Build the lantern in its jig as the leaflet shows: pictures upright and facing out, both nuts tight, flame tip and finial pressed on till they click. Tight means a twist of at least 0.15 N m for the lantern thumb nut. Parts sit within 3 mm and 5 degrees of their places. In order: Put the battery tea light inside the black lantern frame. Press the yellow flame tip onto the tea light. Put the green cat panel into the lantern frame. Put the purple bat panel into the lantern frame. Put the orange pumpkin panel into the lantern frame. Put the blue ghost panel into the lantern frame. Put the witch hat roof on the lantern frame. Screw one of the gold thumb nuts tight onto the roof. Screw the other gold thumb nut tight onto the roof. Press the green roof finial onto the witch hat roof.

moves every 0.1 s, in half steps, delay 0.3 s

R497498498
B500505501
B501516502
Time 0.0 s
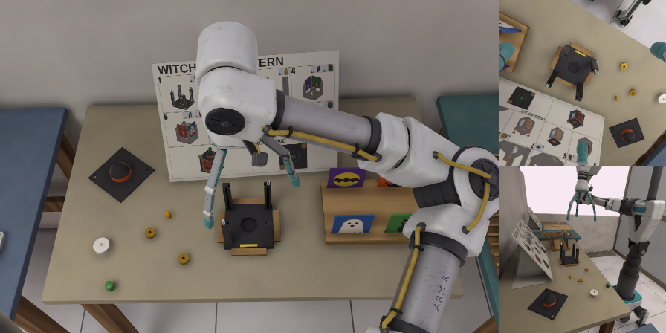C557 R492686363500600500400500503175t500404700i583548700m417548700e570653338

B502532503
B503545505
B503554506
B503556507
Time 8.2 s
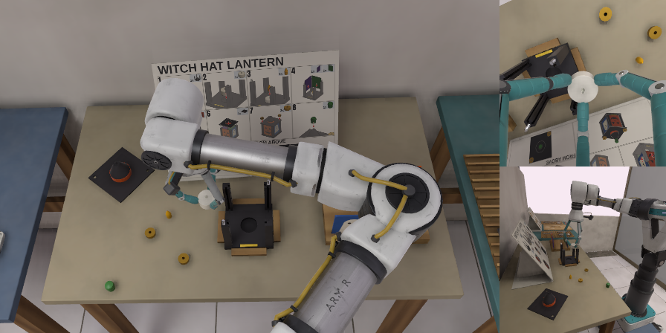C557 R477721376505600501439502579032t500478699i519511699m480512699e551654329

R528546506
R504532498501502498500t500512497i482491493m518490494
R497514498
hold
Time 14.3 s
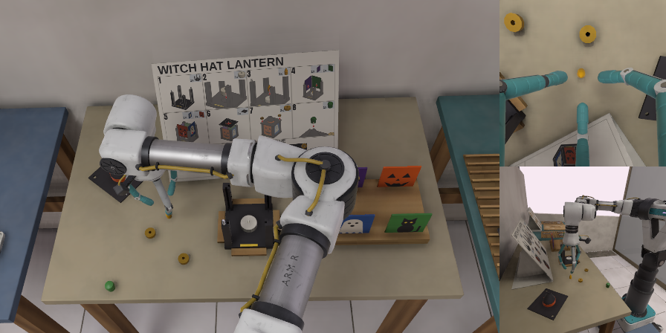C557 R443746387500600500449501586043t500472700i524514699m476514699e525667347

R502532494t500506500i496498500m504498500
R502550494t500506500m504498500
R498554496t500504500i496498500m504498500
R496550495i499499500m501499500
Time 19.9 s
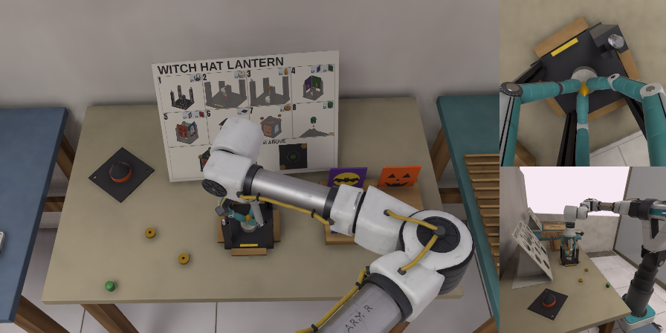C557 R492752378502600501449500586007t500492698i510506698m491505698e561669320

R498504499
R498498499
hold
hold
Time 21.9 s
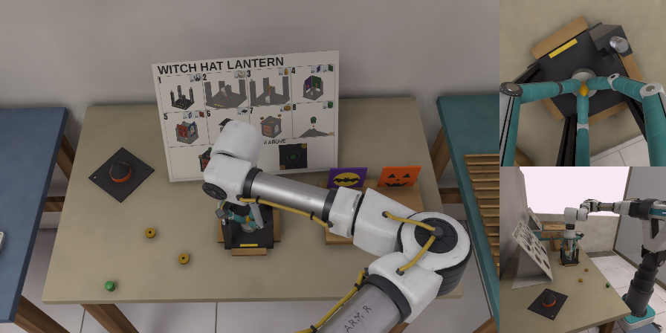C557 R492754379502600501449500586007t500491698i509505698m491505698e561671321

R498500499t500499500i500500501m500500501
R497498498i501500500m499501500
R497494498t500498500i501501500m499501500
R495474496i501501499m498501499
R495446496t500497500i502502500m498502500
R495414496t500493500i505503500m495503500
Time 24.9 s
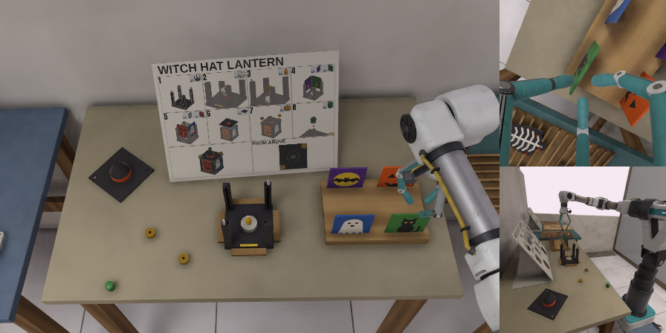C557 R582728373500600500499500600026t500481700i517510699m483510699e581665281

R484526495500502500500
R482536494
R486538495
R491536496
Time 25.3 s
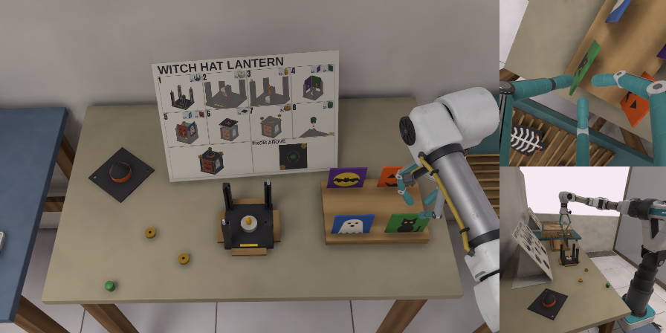C557 R581730373500600500498500600028t500480700i518510700m482510699e581665280

R495530496
R497516498
hold
hold
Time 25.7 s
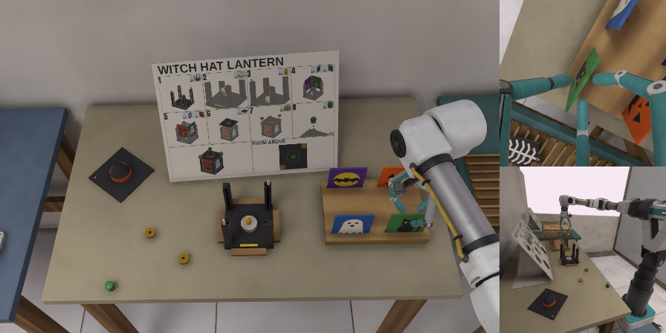C557 R579737372500600500499500600030t500479700i518511700m481511699e581666279

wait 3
R500496497
hold
hold
R498496499
hold
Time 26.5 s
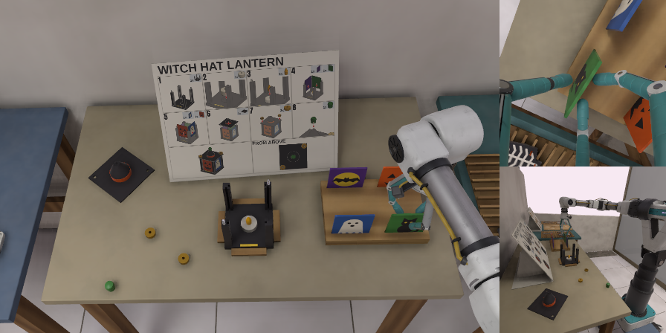C557 R579739372500600500499500600030t500479700i518511700m481511699e581667279

hold
Rt500503500i497498500m502499500
Rt500506500i495497500m504498500
Ri495497500
Rt500506500i495497500m504498500
Rt500506500i495497500m504497500
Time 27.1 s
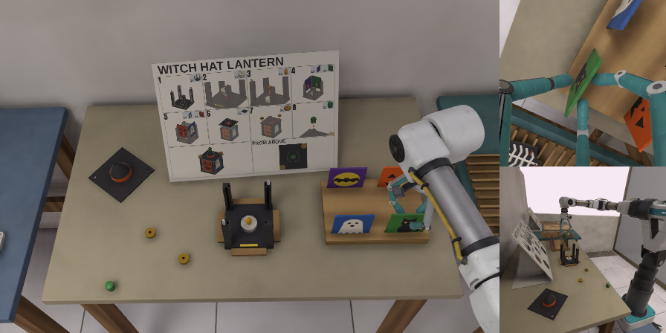C557 R579739372500600500499500600025t500481700i516509700m483510699e581667279

Rt500506500i495497500m504497500
Rt500506500i495497500m504498500
Rt500506500i495497500m504498500
R498494499t500501499i499499499m504498500
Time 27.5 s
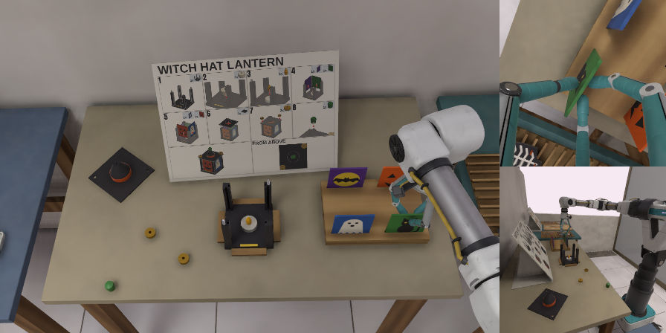C557 R579739372500600500499500600011t500489700i510506700m488507699e581667279

R498476499t500500499m504497500
R495454496501496498500m505497500
R476430485501478498500m505497500
R454418471500454500500t500505498i495497498m505497498
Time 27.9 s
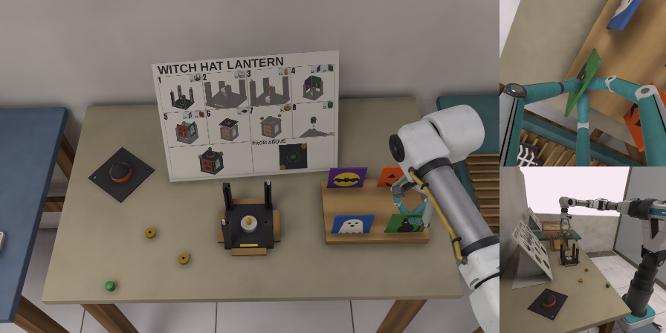C557 R579738372500600500499500600007t500490700i508505700m492505700e581666280

R425426454500426500500t500513495i485491493m512492493
R406442442498406499500t500520492i477486489m520486489
R395456434498394499500t500521491i477485488m522485487
R390460433497392500500i479486489
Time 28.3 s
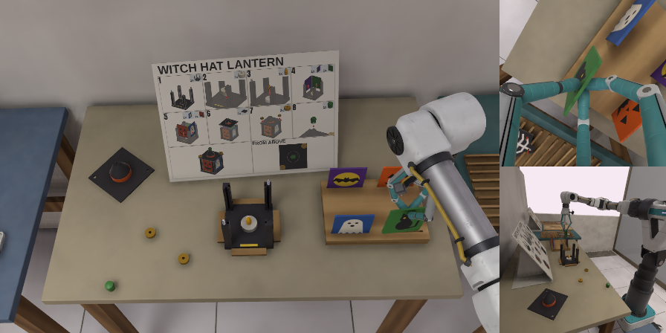C557 R573725368500600501475499597002t500491699i506504698m496504699e582665277

R390460440497390500500m521485488
R390458453499390502500t500519492i480485489
R390460473499390502500m521484488
R390462490497392500500
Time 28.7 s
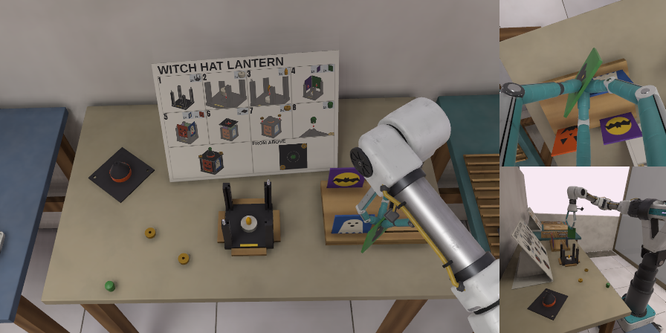C557 R556719358501600501425500567000t500493698i504504698m496504698e583664272

R390466510497392500500
R390466528497390500500
R393466547499392502500
R396464562499394502500e460450600
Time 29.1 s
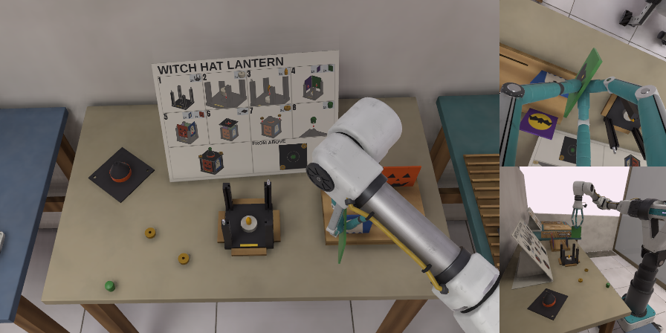C557 R534711355501600501400501495000t500492698i504504698m496504698e581663280

R397464578499398502500m520483488e447444605
R398462586502400501500i481484489e440452605
R399464589502402501500e429470609
R404468586502404501500
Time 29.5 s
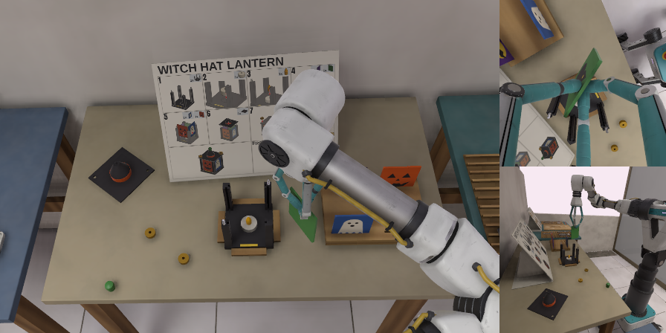C557 R515705366500600499425500434000t500492698i504504698m496504698e574656300

R412482579502410501500
R422502572502420501500
R449530549503446500500
R474544525503472500500i482484490m519483488
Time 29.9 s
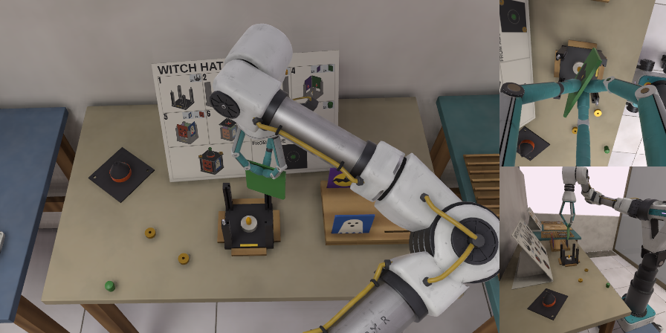C557 R498700382500600499476499403000t500492698i504503698m496503698e560651320

R494534505
R500516497
hold
hold
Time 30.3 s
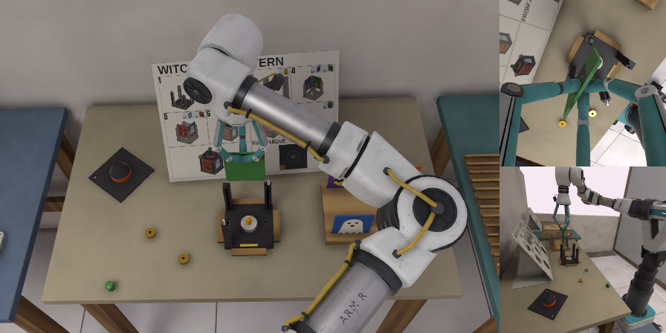C557 R491706389500600499501499400000t500492698i504503698m496503698e555653326

hold
R498510499i482484490m518482489
R500522500503500500500
R500520500
hold
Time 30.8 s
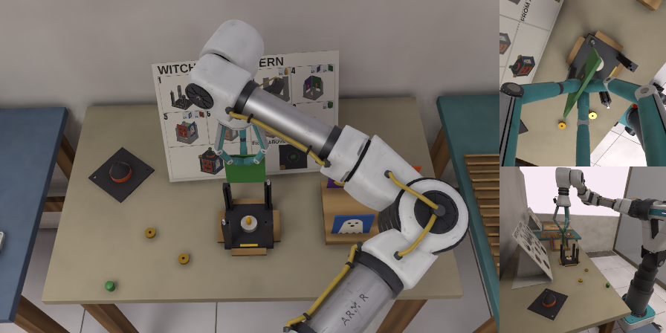C557 R492707389500600500501500400000t500492698i504503698m496503698e555655326

R497498498i483484491
hold
R497498498
hold
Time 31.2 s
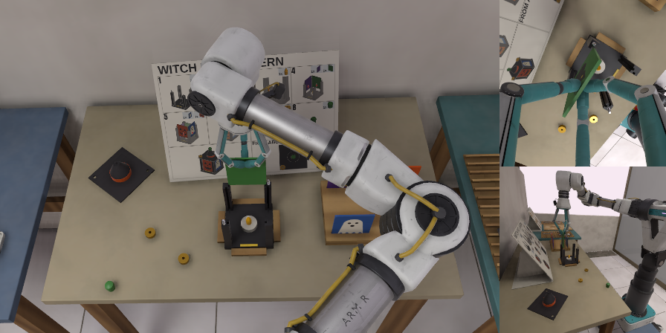C557 R492711389500600501501501400000t500491698i504503698m496502698e556656326

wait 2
R496498499498500499500
R494498501t500521492i484484491m517482489e495494504
R496502502
R497504500
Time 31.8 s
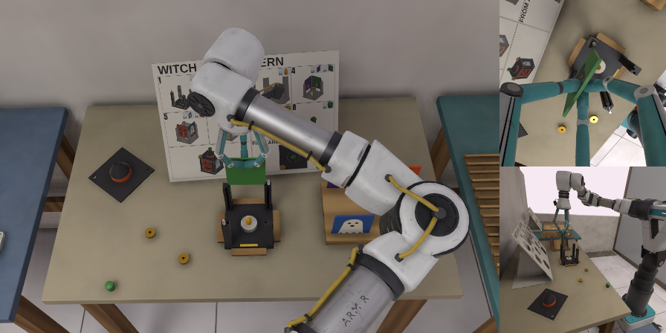C557 R492711389500600501501501400000t500491699i504502698m496502698e556656326

R498508499
R498508499
R498506499
R497506498
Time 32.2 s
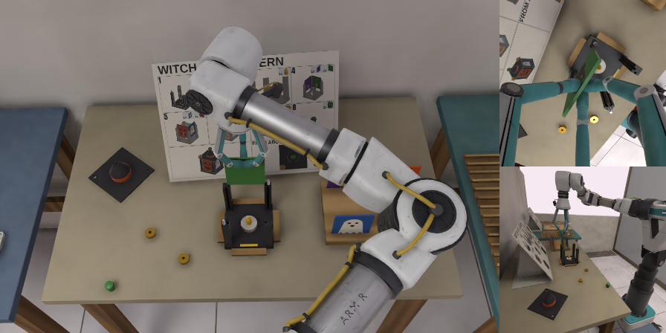C557 R491712390501600500501500400000t500491699i504502698m496502698e555656326

R497508498t500521491i485483491
R497508498
R498496499
Rm516482490
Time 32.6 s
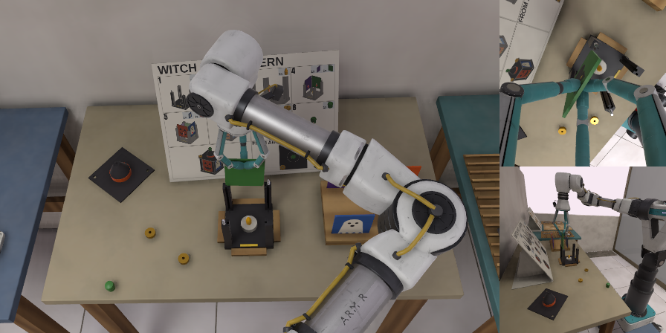C557 R491713390500600500501500400000t500491699i504502698m496502698e555656326

hold
R498496496
hold
hold
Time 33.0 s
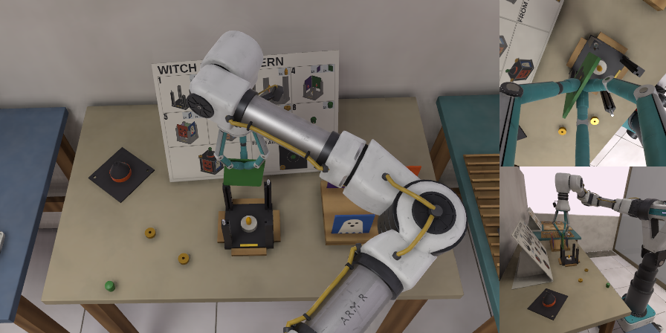C557 R491713390500600500501500400000t500491699i504502698m496502698e555657326

R498488499
R498482499
R498482499t500522491i486484491m515482490
hold
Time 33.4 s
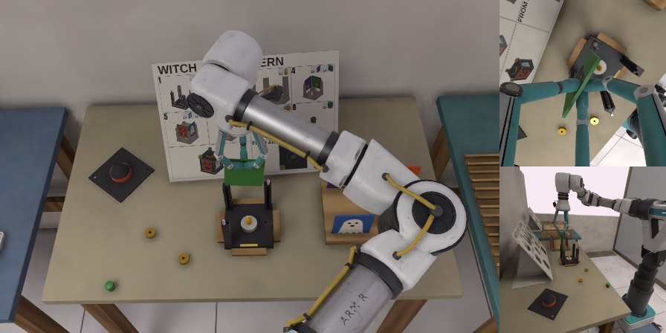C557 R491713390500600500501500400000t500491699i504502698m496502698e555657326

hold
hold
R496496495501500496500
R494496491500498493500
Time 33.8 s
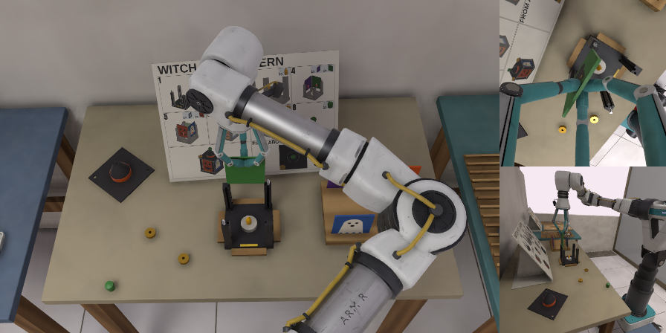C557 R492711390501600500501500400000t500491699i504502698m496502698e555656326

hold
R496498495
Ri487483492m514482491
hold
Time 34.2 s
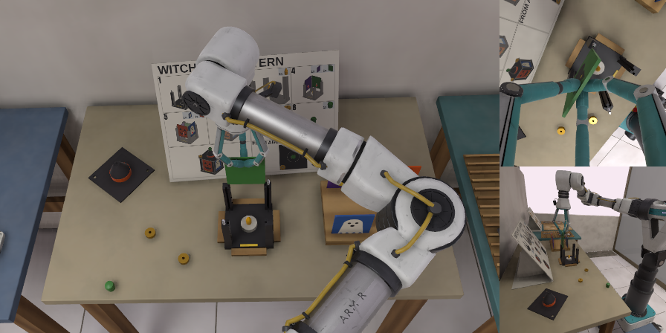C557 R491711389503600500502500400000t500491699i504502698m496502698e554655327

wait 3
R498498499500502500500
R498502499
R498504499
R497506498
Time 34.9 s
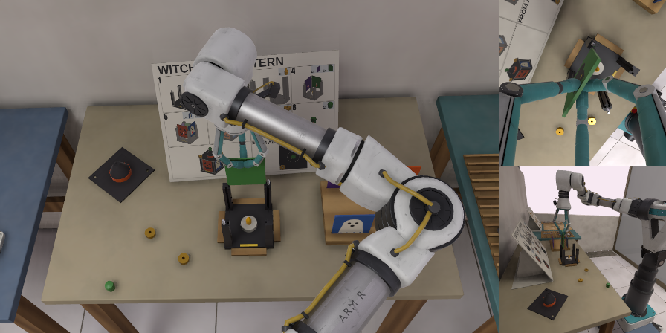C557 R491711389504600500502500400000t500491699i504502698m496502698e554655327

R498506496
R498506496t500523491i488483492m513481491
R497506498
R497506498
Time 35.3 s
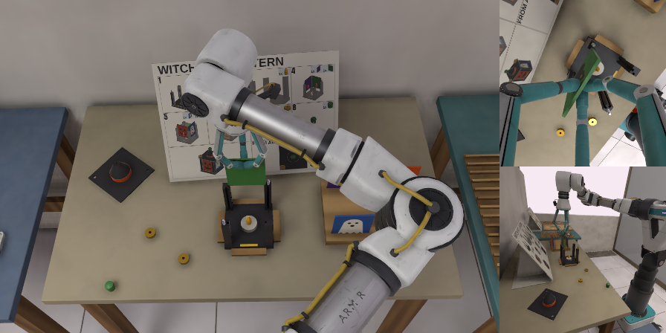C557 R491712389503600500501500400000t500491699i504502698m496502698e554656327

R497506498
R500504497
hold
hold
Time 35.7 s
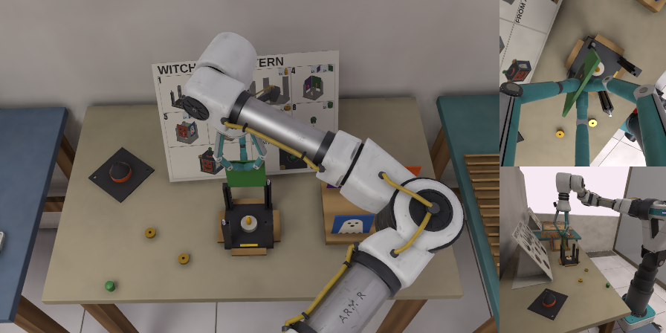C557 R491713389504600500501500400000t500491699i504502698m496501698e554657327

hold
R498520496
R501542496
R502564497
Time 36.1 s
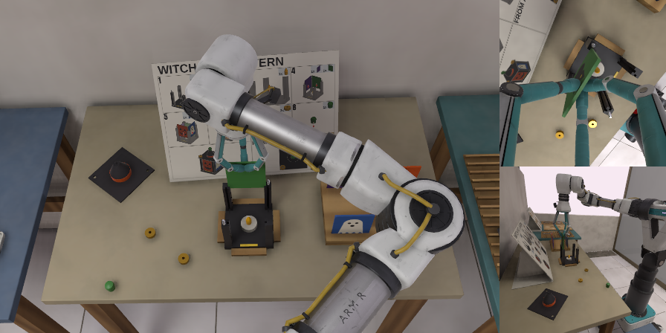C557 R491714389504600500501500400000t500491699i504502698m496501698e555657327

R501568498
R498574499e505530496
R494574501e505528496
R496564502502500501500
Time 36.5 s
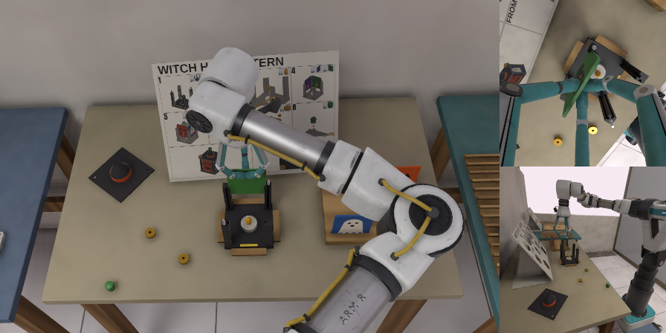C557 R492723389504600500501500400000t500491699i504501698m496501698e555660326

R497548500
R498524499
hold
hold
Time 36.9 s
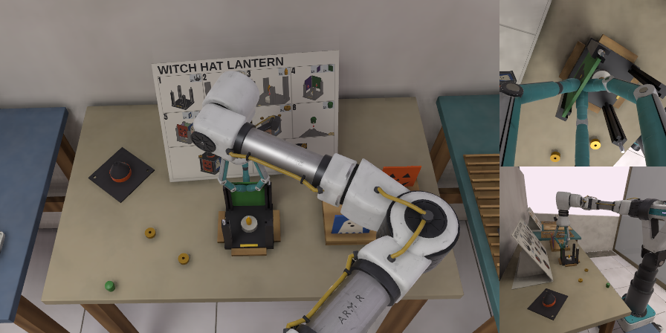C557 R492737389503600500501500400000t500491699i504502698m496501698e556666326

Rt500518493i490489495m511488494
Rt500506498i497496498m503495498
Rt500499500i501500500m499500500
Rt500499500i501500500m499500500
Rt500499500i502501500m498501500
Rt500498500i502501500m498501500
Rt500495500i507504500m493504500
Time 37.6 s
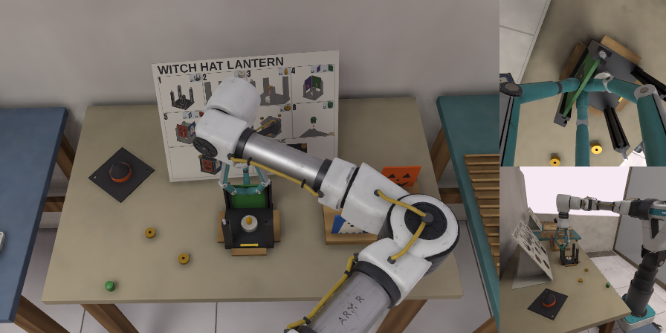C557 R492738389503600501501500400002t500489699i505502698m495502699e556667326

Rt500491500i509505501m490506500
Rt500494500
Rt500499500i504503501m496503501
hold
hold
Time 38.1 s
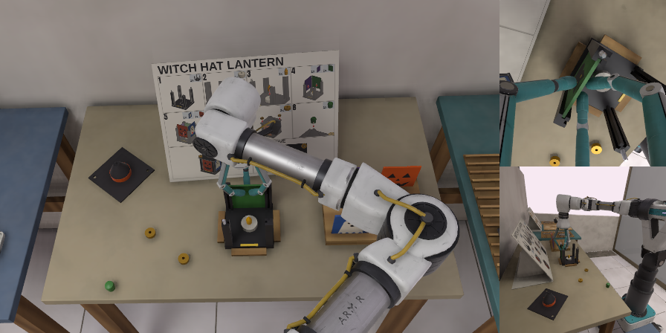C557 R492738389503600500501500400016t500483699i512506699m488506699e556667326

R497492498
R497472498
R498450499
R513430502
R535424506499500502500
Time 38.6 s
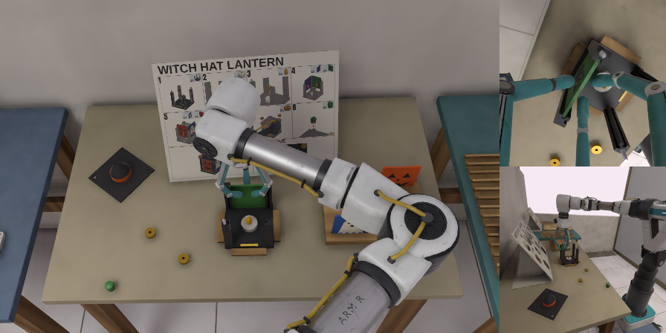C557 R492738389503600500501500400023t500482699i515509699m484509700e556667326

R572440514
R598464518e532486464
R612482521
R613488522500500500500
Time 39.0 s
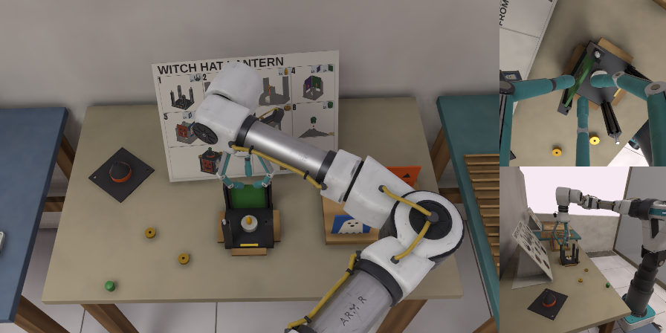C557 R495726390502600500501500400023t500482699i515509699m484509700e558662324

R616488522
R617488520500500500500
R618490518500500503500
R614494518e518500476
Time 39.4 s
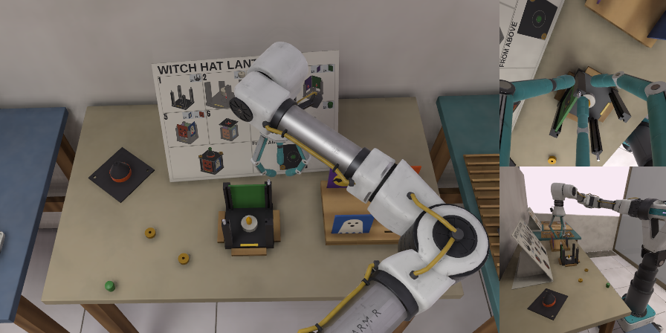C557 R513722394502600500501500400023t500482699i515509699m484509700e563661318

R608504516e514502481
R596516514e510506487
R567532507e508512489
R536538502
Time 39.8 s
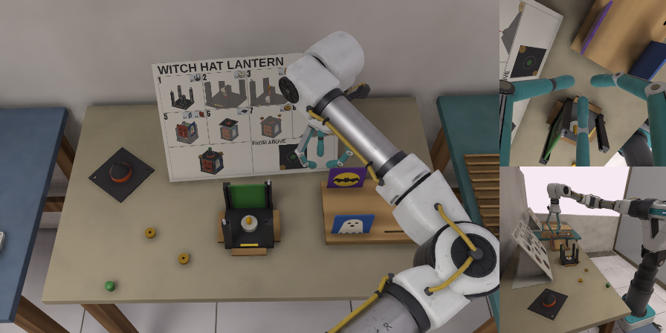C557 R537721398500600499501499400023t500482699i515509699m484509700e568662311

R511530498
hold
R497500498
hold
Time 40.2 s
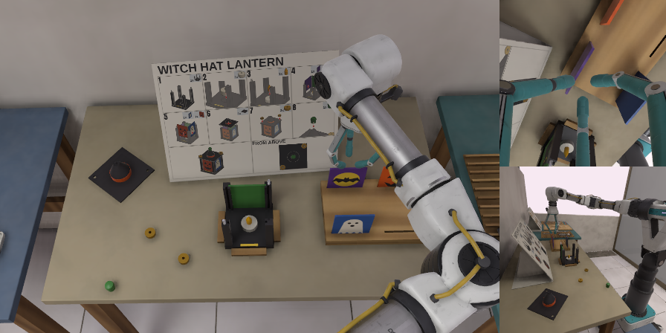C557 R549727400500600500501500400023t500482699i515509699m484509700e569663310

hold
R498512503t500497500i503502500m497502500
R498526506
R500540507
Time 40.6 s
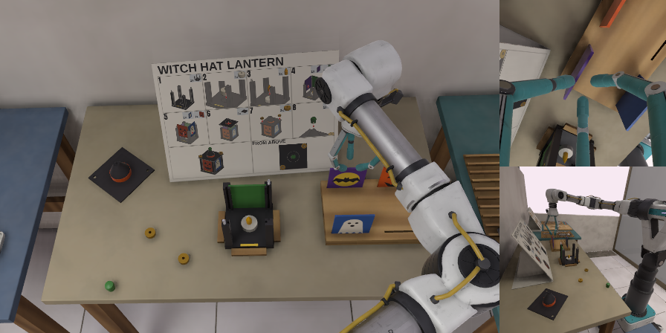C557 R549728400500600500501500400023t500482699i515509699m484509700e569664309

R499542504500502500500m499500500
R499536502
R498528499
hold
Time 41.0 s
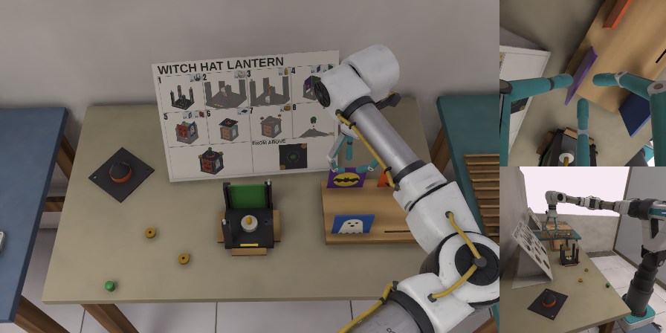C557 R549734401500600500501500400030t500479699i518511699m481511700e568666310

R497504498
hold
hold
hold
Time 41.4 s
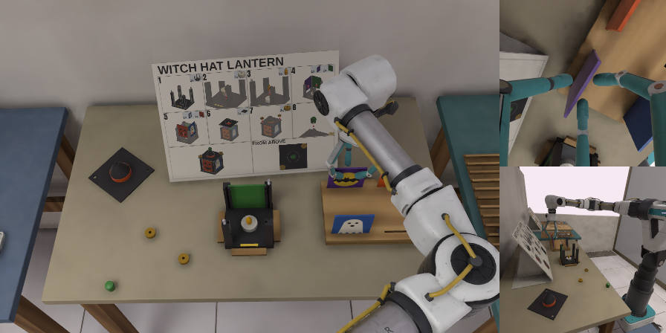C557 R549739401500600500500500400030t500479699i518511699m481511700e568668310

Rt500502500i498499500m503499500
Rt500504500i496497500m505497500
hold
Rt500504500i496497500m505497500
Rt500504500i496498500m505497500
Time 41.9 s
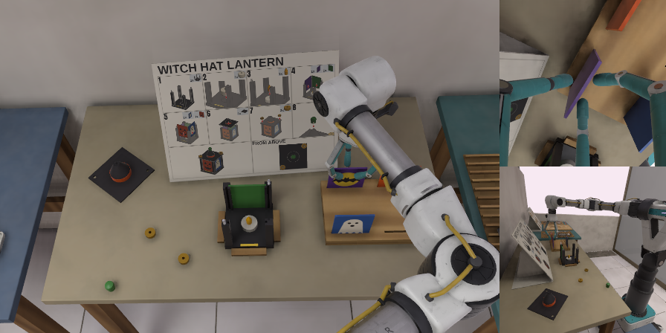C557 R549739401500600500500500400028t500480699i518510699m483510700e568668310

Rt500504500i496498500m505497500
Rt500504500i496498500m505497500
Rt500504500i496498500m505497500
Rt500504500i496498500m505497500
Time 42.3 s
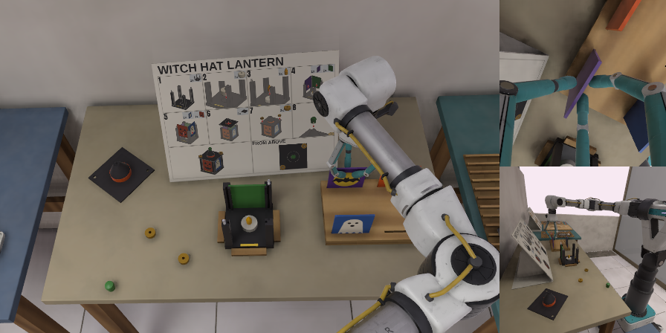C557 R549739401500600500500500400013t500486699i512507699m490506700e568668310

Rt500504500i496498500m505497500
R498494499t500499500i496498500
R500478497i496497500
R498456496t500502499i499499499m503498498
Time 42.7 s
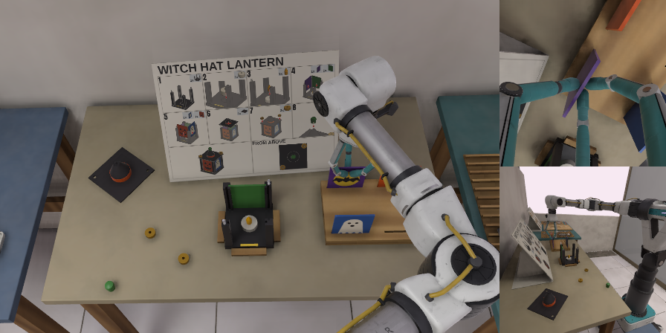C557 R549739401500600500500500400005t500489699i508505700m494504700e568668310

R486428492500508500500t500511497i490494495m512493494
R470410487500518500500t500518494i481489490m521488489
R441404479500536500500t500522491i474486486m527484485e495468506
R419408472500550500500t500520492i475486487e493466510
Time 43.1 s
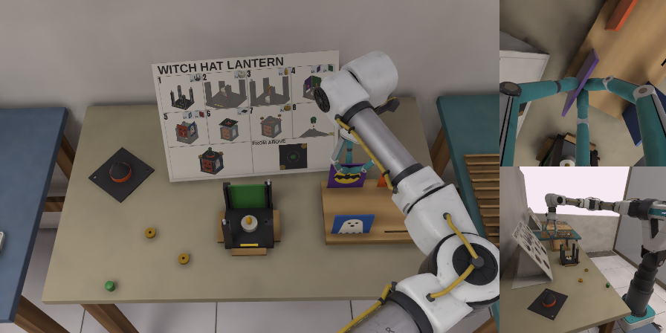C557 R549733401500600500499500400002t500489699i506503699m496503700e569666310

R401422466500562500500e491468508
R392434464500568500500
R384438461499572502500t500519492
R381440459499574502500
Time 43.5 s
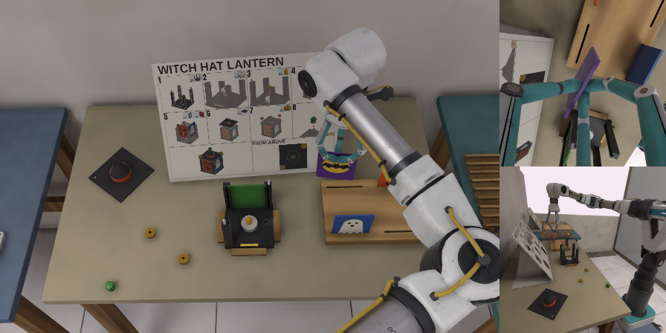C557 R536717397500600501471501404000t500492699i505503699m497503699e568660311

R383440460497574500500
R384440461499572502500e473468530
R387442461499572502500e471462529
R390444460499574502500
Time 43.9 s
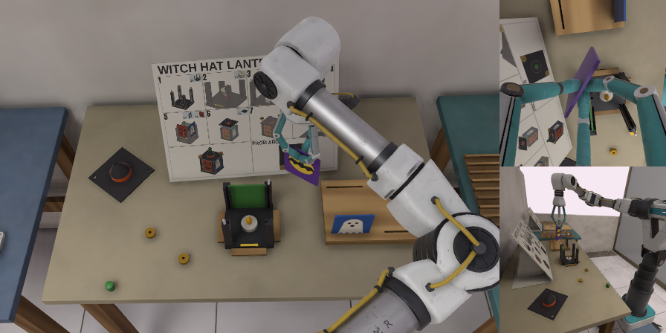C557 R515706390500600501432501427000t500492698i505503699m497503699e564655315

R390454460499576502500
R389472462499574502500
R402510467499564502500
R423544473499550502500e480502520
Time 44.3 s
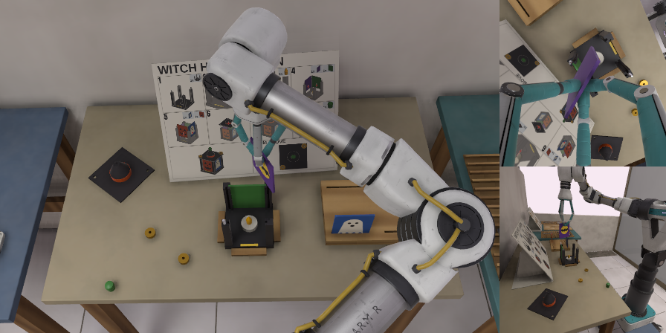C557 R498697384500600501409500459000t500492698i505503699m497503699e560650320

R453562483499532502500
R477554490
R492534497500504500500
hold
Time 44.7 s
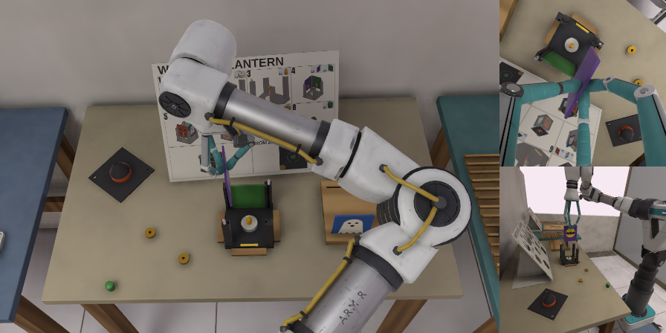C557 R480702379500600500400500498000t500492698i505503699m497503699e553647326

hold
hold
R498506496502504504500
R500514497504508505500
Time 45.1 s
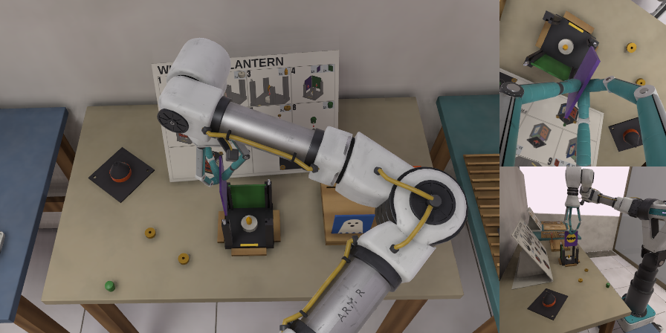C557 R480707379500600500400500499000t500492698i505503699m497503699e553649327

R501518496504508505500
R500516497
hold
R498504499
hold
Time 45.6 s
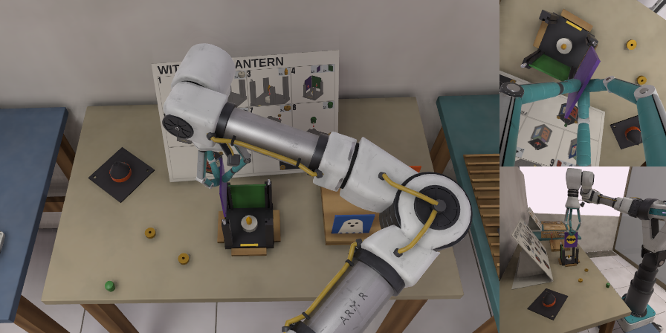C557 R480709378497600502400497503000t500492698i505503699m497503699e555651325

hold
hold
hold
R498496499
